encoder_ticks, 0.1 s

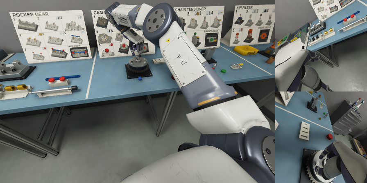R joints 113 12 -146 33 121 -115 138, 638 -341 90, 0 0 -100, -72 -69 0, 13, tips 15 27 124, 15 66 125, 6 44 69, -10 41 63, -22 40 56. L joints 89 92 -50 123 92 -91 32, 399 400 164, 0 0 -100, -100 0 0, 96, tips 15 12 123, 21 -106 124, 4 -106 125, -13 -107 122, -28 -104 102. Torso joints 492. Base. Head -31 46. Camera 119 -41 384, 60 -35 -72, -51 -86 0
3338,2186,382,2422,3429,735,3624,13,15,27,124,15,66,125,6,44,69,-10,41,63,-22,40,56,3060,3098,1478,3450,3097,1014,2407,96,15,12,123,21,-106,124,4,-106,125,-13,-107,122,-28,-104,102,492,0,0,2048,1701,2570

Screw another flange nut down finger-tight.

3338,2185,382,2421,3429,734,3623,13,15,27,124,15,67,125,6,43,71,-10,40,66,-22,40,58,3060,3098,1478,3450,3097,1014,2407,96,15,12,123,21,-106,124,4,-106,125,-13,-107,122,-28,-104,102,492,0,0,2048,1701,2570
